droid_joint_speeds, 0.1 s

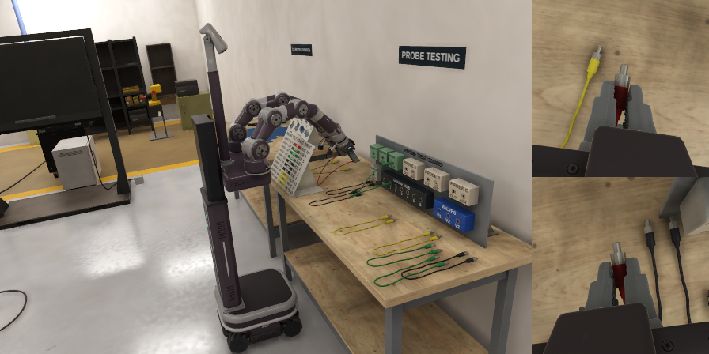R joints -16 38 35 59 -28 18 39, 648 -58 140, 54 0 -84, 0 -100 0, 13. L joints -11 39 31 65 -25 13 33, 650 100 131, 54 0 -84, 0 -100 0, 13. Torso joints 741. Base. Camera -353 -1907 867, 24 90 -35, 95 -29 -10

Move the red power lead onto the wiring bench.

[0.05, 0.94, -0.31, -0.64, 0.08, -0.01, -0.11, 1.00, 0.03, 0.83, -0.19, -0.62, 0.01, -0.03, -0.04, 1.00, 0.000, 0.000, 0.000, 0.00]
